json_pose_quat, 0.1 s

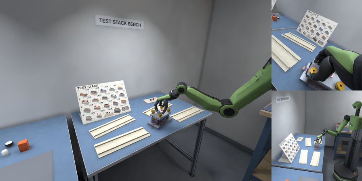R 637 -191 133, 11 20 -97, 91 -40 2, 36, tips 15 21 124, 24 72 125, 6 72 126, -10 40 66. Base. Camera 539 613 559, 32 -89 -32, -94 -34 1
{"arm": {"position": [0.637, -0.191, 0.133], "rotation": [0.055, -0.832, -0.543, -0.102], "gripper": 0.036, "thumb": [0.015, 0.021, 0.124], "index": [0.024, 0.072, 0.125], "middle": [0.006, 0.072, 0.126], "ring": [-0.010, 0.040, 0.066]}, "base": [0.000, 0.000, 0.000]}

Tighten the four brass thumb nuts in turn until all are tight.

{"arm": {"position": [0.652, -0.197, 0.140], "rotation": [-0.011, -0.769, -0.637, -0.044], "thumb": [0.014, 0.020, 0.124], "ring": [-0.010, 0.040, 0.065]}}
